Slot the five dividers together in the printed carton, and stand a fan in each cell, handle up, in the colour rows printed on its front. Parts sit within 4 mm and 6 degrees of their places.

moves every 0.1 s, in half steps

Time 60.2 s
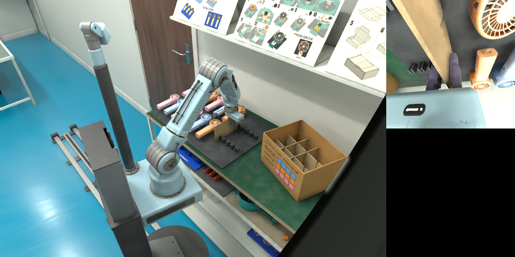C539 R534754570500600500437500578015e510644519

hold
hold
hold
hold
hold
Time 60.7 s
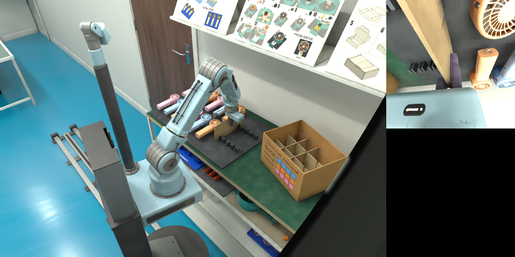C539 R534754570500600500437500578002e510644519

hold
R499470502
R499440502
R499416502
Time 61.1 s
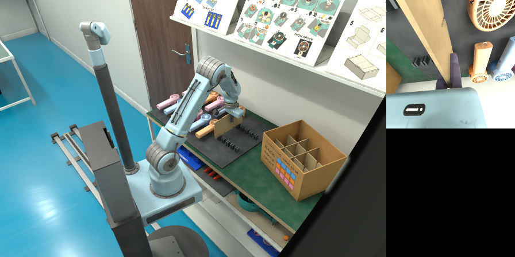C539 R534745570500600500437500578002e507641517

R499406502
R500388500
R501380498500502500500
R511384485500514500500
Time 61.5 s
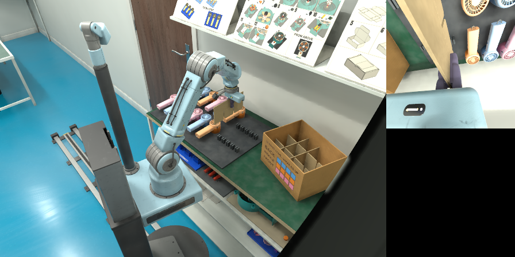C539 R534720570501600501439500579002e499631509

R526404468499528502500
R543444449499544502500
R554480434499558502500
R560498426500564500500
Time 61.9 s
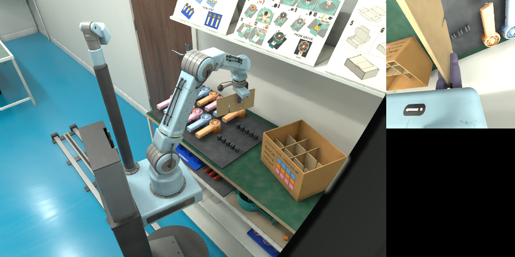C539 R544710558500600501471499596002e495626502

R560500426500564500500
R559500428498564499500
R560502431498564499500
R558502430500562500500
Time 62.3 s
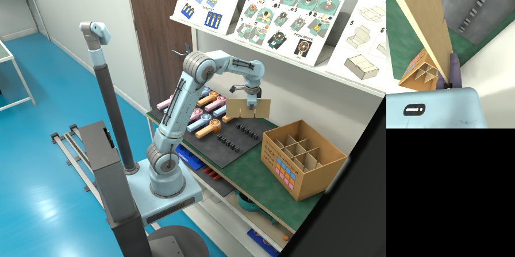C539 R557710542500600500520500598002e496626497

R557502427500562500500e521506479
R555500426500562500500
R553498427500564500500
R552498429500564500500
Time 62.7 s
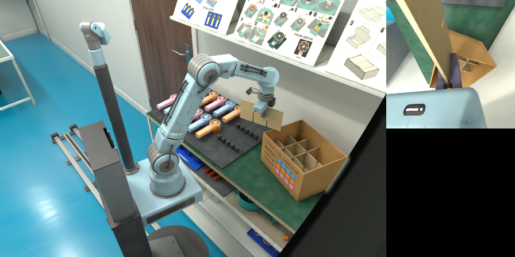C539 R569710526500600500564500577002e500627493

R551498431500564500500
R550500433500562500500
R551500431498562499500
R551500431500564500500
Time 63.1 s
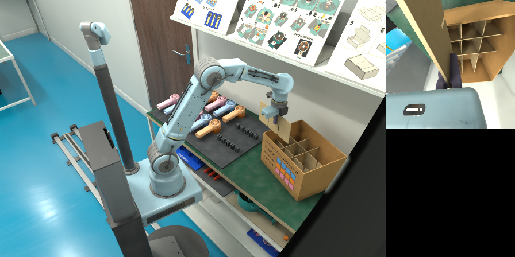C539 R580710510500600500592500538002e505630491

R549500435500564500500
R549498435500564500500
R549500436500562500500
R549500435500562500500
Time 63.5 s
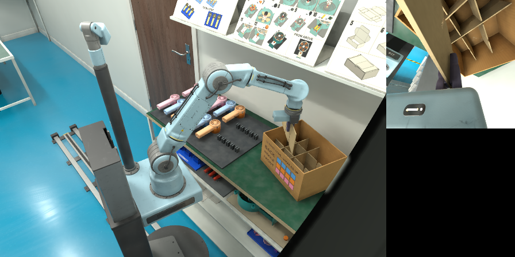C539 R591709496500600500599500490002e512634490

R550500437500564500500
R550500439498562499500
R549500441498562499500
R548500443501560498500
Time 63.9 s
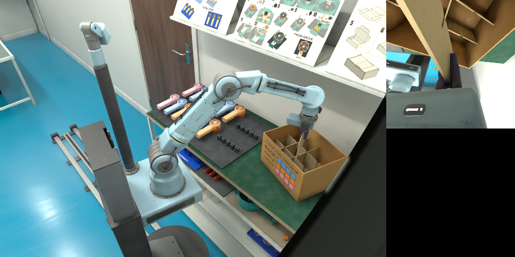C539 R602709482499600500583500444002e521641488

R544500445501556498500
R534500458500546500500
R524502471500532500500
R511500485498516499500
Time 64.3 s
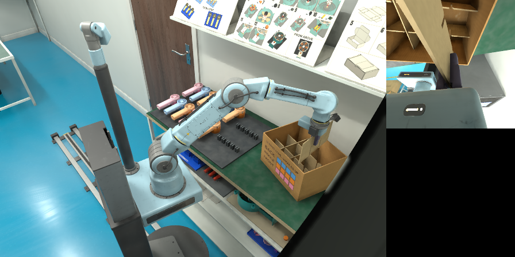C539 R609709474499600500562500422002e528648485

hold
hold
hold
R500526500503502499500
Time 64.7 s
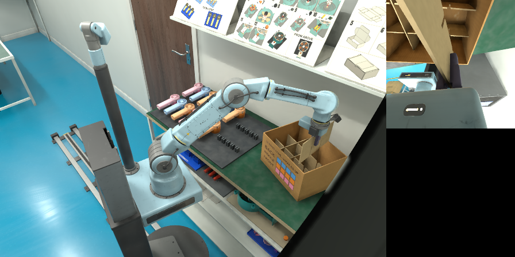C539 R609710474500600500562500421002e528648485

R499550502503506499500e506504496
R500562500500512500500
R497560501500516500500
R499560502500518500500
